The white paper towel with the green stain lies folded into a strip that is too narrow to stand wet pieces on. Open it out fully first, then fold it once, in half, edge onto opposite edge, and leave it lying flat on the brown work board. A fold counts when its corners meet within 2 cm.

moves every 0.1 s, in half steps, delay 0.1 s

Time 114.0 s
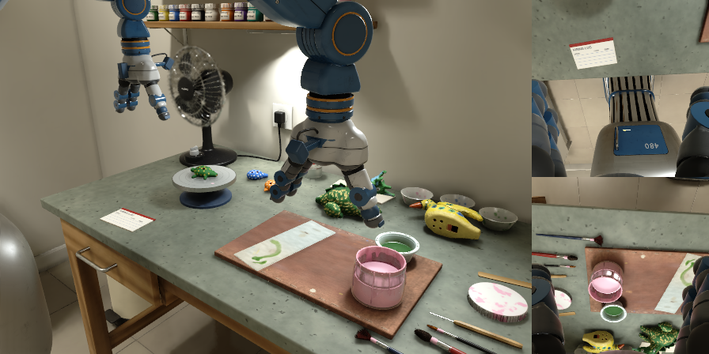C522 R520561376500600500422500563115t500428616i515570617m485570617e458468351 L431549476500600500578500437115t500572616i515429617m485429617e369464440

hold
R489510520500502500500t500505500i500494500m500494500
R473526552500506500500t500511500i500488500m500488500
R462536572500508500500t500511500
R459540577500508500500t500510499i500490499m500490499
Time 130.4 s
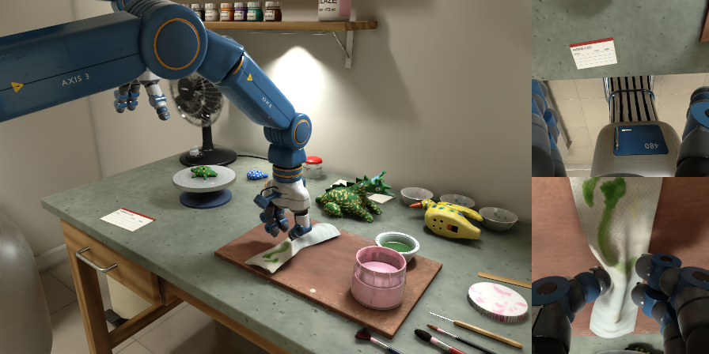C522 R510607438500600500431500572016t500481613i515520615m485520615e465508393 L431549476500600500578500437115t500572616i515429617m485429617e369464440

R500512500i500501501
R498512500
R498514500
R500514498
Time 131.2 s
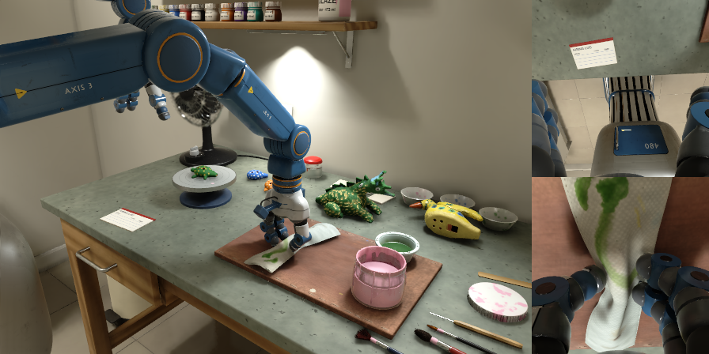C522 R510612438500600500431500572023t500477616i515522617m485522617e465512394 L431549476500600500578500437115t500572616i515429617m485429617e369464440

R500508498
R500508498
R500508500
hold
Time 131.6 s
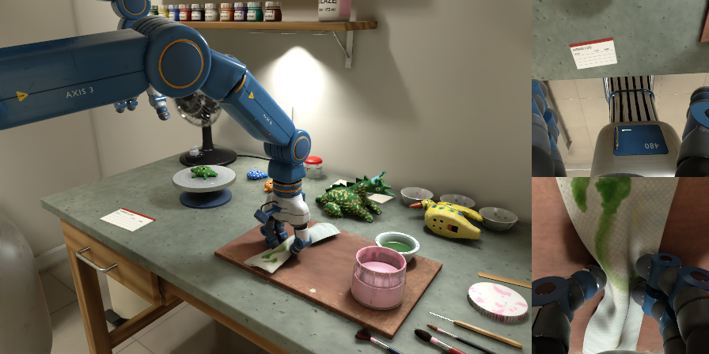C522 R510615438500600500431500572023t500477616i515522617m485522617e466514395 L431549476500600500578500437115t500572616i515429617m485429617e369464440

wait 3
Ri500501501
R500502498t500498501i500504501m499504501
R501502496
R503502495t500496500i500507500m499507500
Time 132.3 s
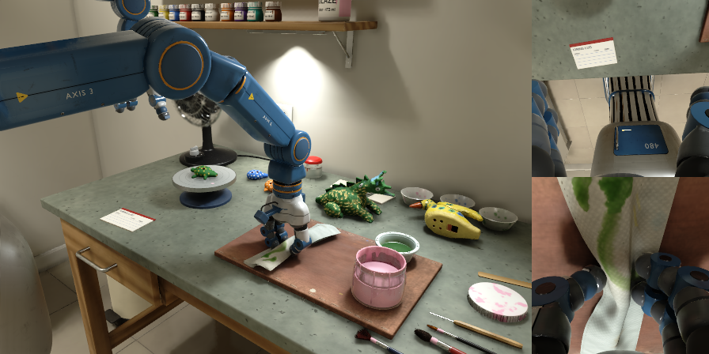C522 R510615438500600500431500572022t500476616i515522617m485522617e466514395 L431549476500600500578500437115t500572616i515429617m485429617e369464440

R503504495t500495500i500507500m500507500
R503504495t500494499i500508500m500508500
R501502496t500493500i500508501m500508501
R501502496t500492500i500509501m499509501
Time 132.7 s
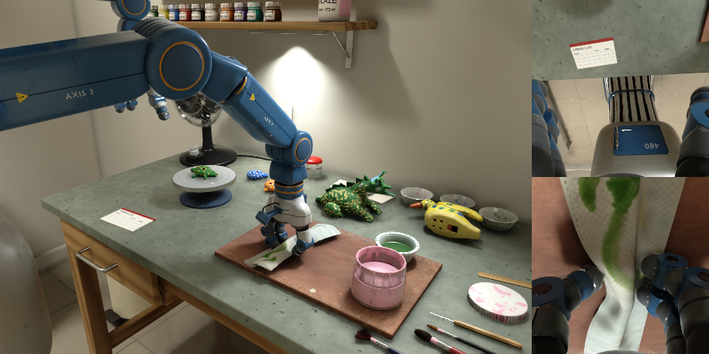C522 R511615437500600500431500572031t500473616i515527617m485527617e466515394 L431549476500600500578500437115t500572616i515429617m485429617e369464440

R502502498t500496501i500508501
R502502498t500496500i500510500m500509500
R502502498t500498500m500508500
hold
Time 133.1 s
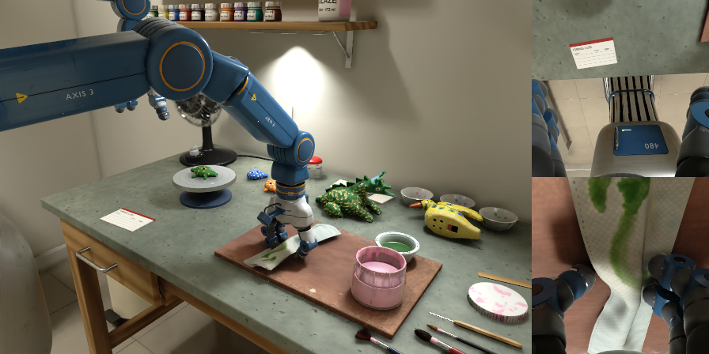C522 R512615436500600500431500572043t500467616i515533617m485533617e467515393 L431549476500600500578500437115t500572616i515429617m485429617e369464440

Ri500505501
R498502500i500503501m500503501
Ri500502501
Ri500501501m500501501
Ri500500501m499500501
Ri500499501m499499501
R496502503
R495502505t500502500i500496500m500496500
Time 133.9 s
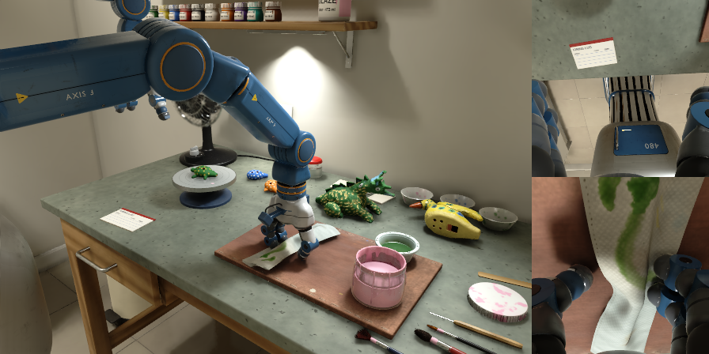C522 R512615436500600500431500572048t500465616i515536617m485536617e467515393 L431549476500600500578500437115t500572616i515429617m485429617e369464440

R495502505t500501500i500499500m500499500
R495502505t500504499i500498499m500498499
R494502503t500503500i500496500m500496500
Rt500504500
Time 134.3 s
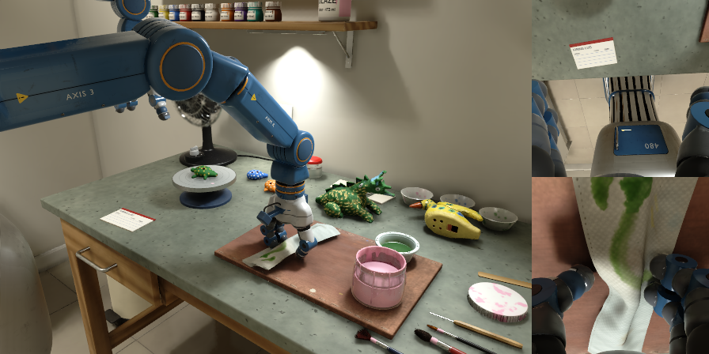C522 R512615437500600500431500572044t500467616i515533617m485533617e466515394 L431549476500600500578500437115t500572616i515429617m485429617e369464440

R500500500i500497501m500497501
R502500498498500498500t500504501i500496501m500496501
Rt500503500i500496500m500496500
R503502495t500504500i500495500m500495500
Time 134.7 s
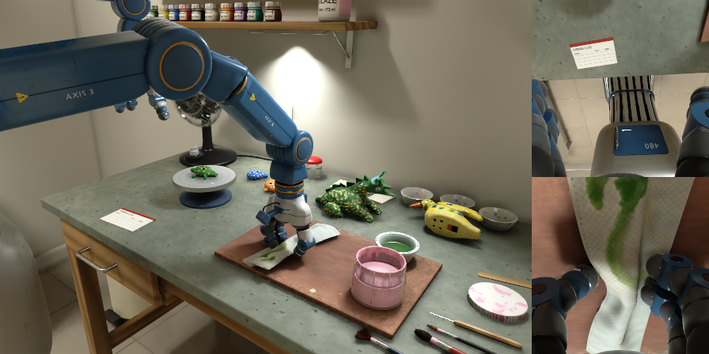C522 R511615437500600500431501572037t500470616i515530617m485530617e466515394 L431549476500600500578500437115t500572616i515429617m485429617e369464440

R505502493t500502499i500498499m500498499
Rt500505498i500496498m500495498
Rt500508497i500493498m500493498
Rt500509497i500493498m500493498
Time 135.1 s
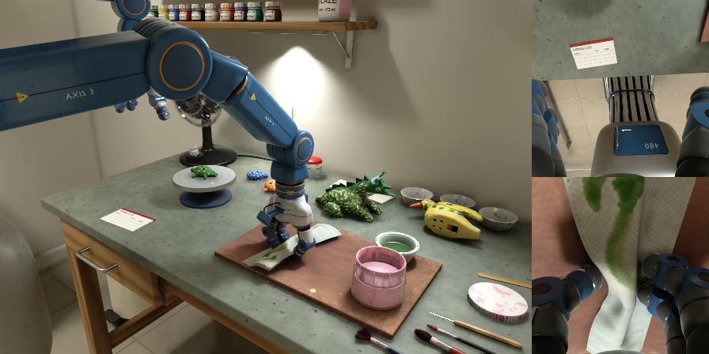C522 R512615437501600499431501572030t500474615i515526617m485526617e466515394 L431549476500600500578500437115t500572616i515429617m485429617e369464440

hold
Ri500496499m500496499
hold
Rt500499501i500500501m500499500
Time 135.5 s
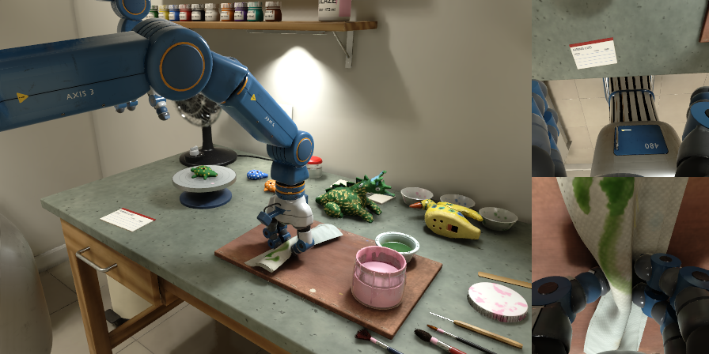C522 R512615436501600499431501572015t500482613i515520615m485520615e466515394 L431549476500600500578500437115t500572616i515429617m485429617e369464440

Rt500498502i500501501m500501501
Rt500497502i500502501m500502501
Rm500502501
Rt500498501i500502501m500502501
Rt500498501
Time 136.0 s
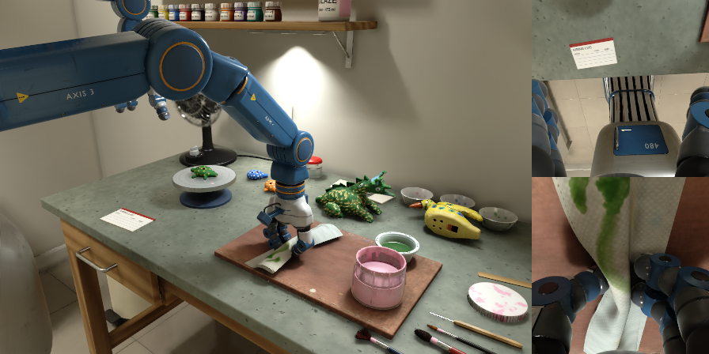C522 R512615436501600499431501572019t500479615i515521616m485521616e466515394 L431549476500600500578500437115t500572616i515429617m485429617e369464440

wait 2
R501500496m500501501
R505500493t500498501i500502501m500502501
R507498493498500498500t500493501i500506501m500506501
R508500490495500497500t500495501i500503501m500504501
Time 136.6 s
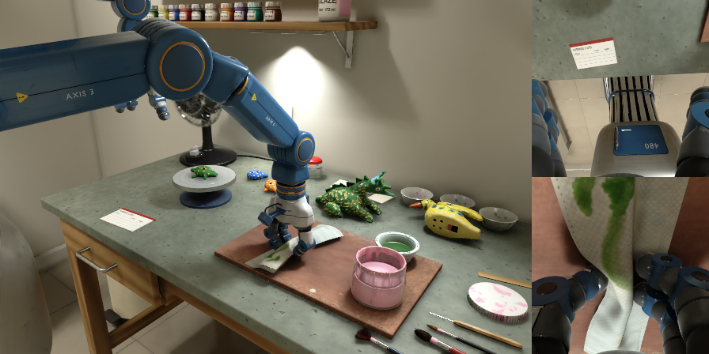C522 R513615436501600499431501572022t500478615i515522617m485522617e466515394 L431549476500600500578500437115t500572616i515429617m485429617e369464440

R507500493495500493500t500491500i500509500m500509500
R505498493490500490500t500497500i500504500m500504500
R502496498483500485500t500493500i500509500m499509500
R498494500478500480500t500494500i500510500m499509500
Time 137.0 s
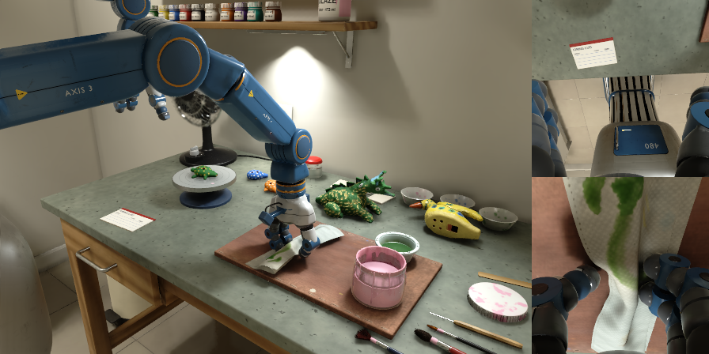C522 R514614434507599493431510572036t500471616i515529617m485529617e465514395 L431549476500600500578500437115t500572616i515429617m485429617e369464440

R494492503475500476500t500494500i500509500m499509500
R491492508475500476500t500497500
R491494508475500476500i500505500
R491494508475500476500t500502500i500501501m500501501
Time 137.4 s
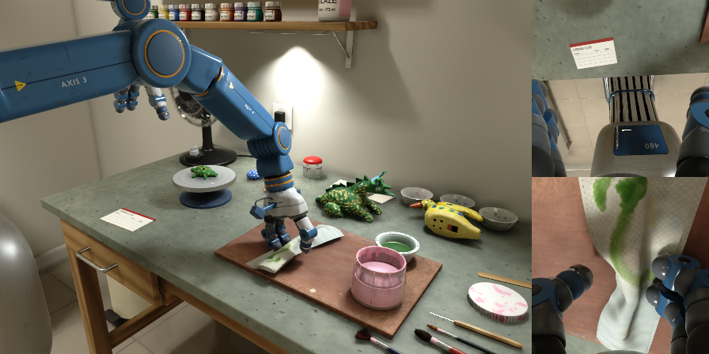C522 R513612435524594475435534568047t500465616i515535617m485535617e457514405 L431549476500600500578500437115t500572616i515429617m485429617e369464440

R490496510478500480500i500497501m500497501
R488498512481500483500t500505500i500496501m500496501
R488502512485500484500i500496500m500496500
R488502510485500486500t500505500i500495500m500495500
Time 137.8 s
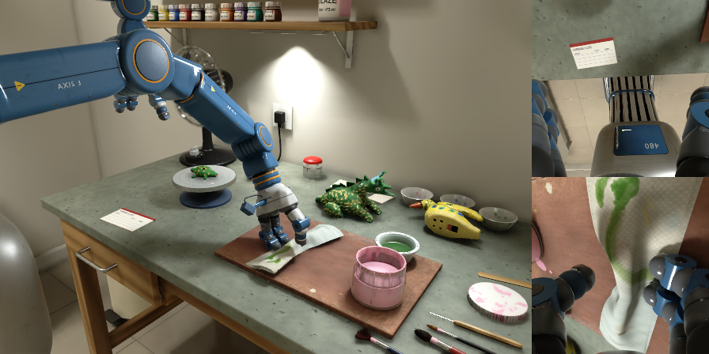C522 R511611437537585462441553561041t500468616i515532617m485532617e448519413 L431549476500600500578500437115t500572616i515429617m485429617e369464440

R490502510488500488500t500505500i500496500m500496500
R490504510490500490500i500496501m500496501
R493504505493500493500t500501499i500501500m500501500
Rt500504499i500499500m500498500
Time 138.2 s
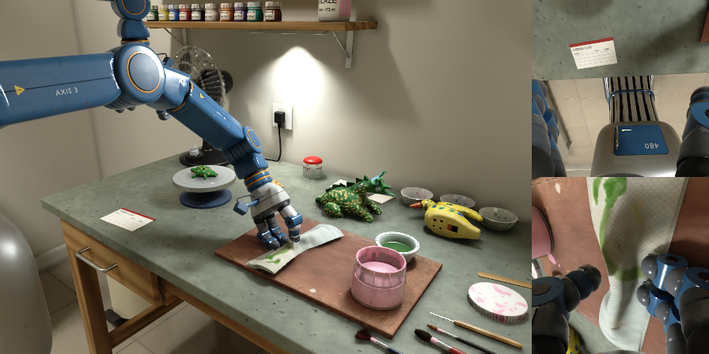C522 R509612439544578455446563556030t500473616i515526617m485526617e443524417 L431549476500600500578500437115t500572616i515429617m485429617e369464440

Rt500501500i500500501m500500501
Ri500500501m500500501
Rt500501501i500499501m500499501
R498504500498500498500t500501500m500499500
R496504503t500506498i500497499m500496499
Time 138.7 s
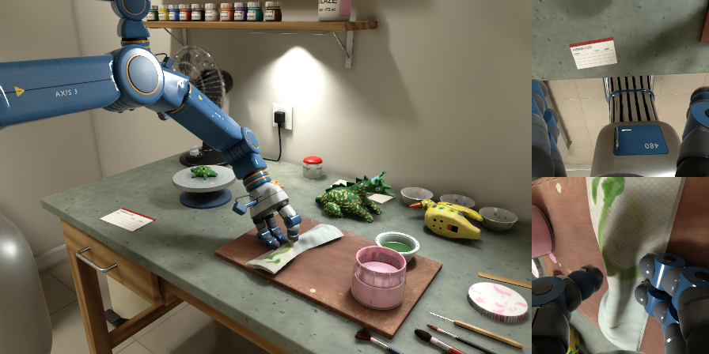C522 R509612440544577454446563556027t500474616i515524617m485524617e443525418 L431549476500600500578500437115t500572616i515429617m485429617e369464440

R498504500505500503500t500510496i500493497m500493497
R502504498512500510500t500501500i500500501m500500501
R505504495517500515500t500497501m500502501
R505502493520500519500
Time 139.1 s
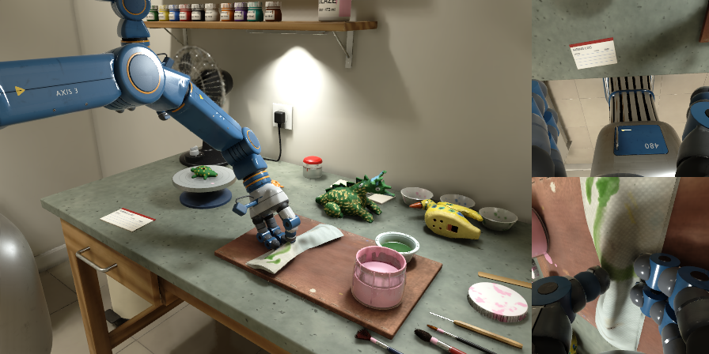C522 R509612440542580457445560558016t500481614i515520616m485520616e444524417 L431549476500600500578500437115t500572616i515429617m485429617e369464440

R504502491520500521500i500503500
R505504493522500522500i500503500m500502500
R505506493525500524500
R505504493525500524500t500499500
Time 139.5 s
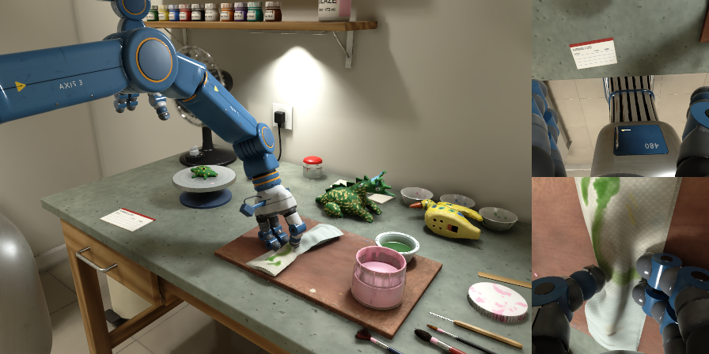C522 R510613439529591470437541566024t500476615i515522617m485522617e451517411 L431549476500600500578500437115t500572616i515429617m485429617e369464440

R505504493525500524500m500502501
R505506495522500522500t500499500i500503501m500503501
R505506495520500521500m500502501
R503506495520500519500m500502501
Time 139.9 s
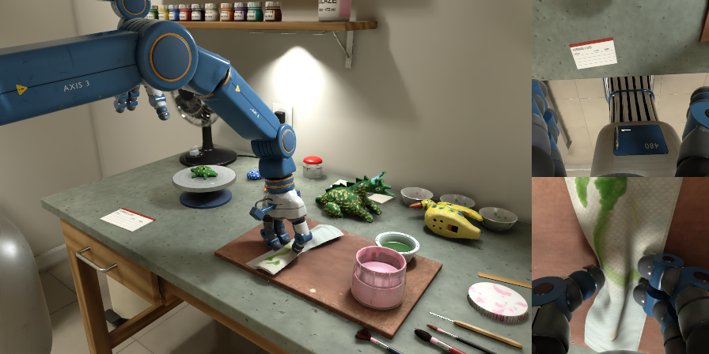C522 R511614437512598487432517571025t500475616i515523617m485523617e461514401 L431549476500600500578500437115t500572616i515429617m485429617e369464440

R502506498515500514500m500503501
R502504498510500510500i501502501
R500504498
R498502500502500502500
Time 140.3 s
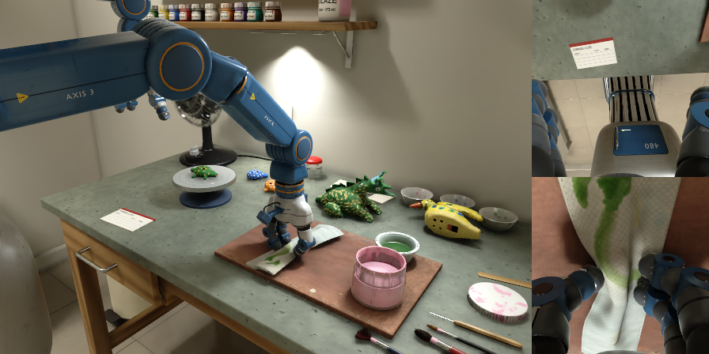C522 R512615437501600499430501572026t500475616i515524617m485524617e466515394 L431549476500600500578500437115t500572616i515429617m485429617e369464440

Ri500502501
hold
R500502498t500497500i500505501m500506501
R502500498t500495501i500507501m500508501
R503496495t500497501m500507501
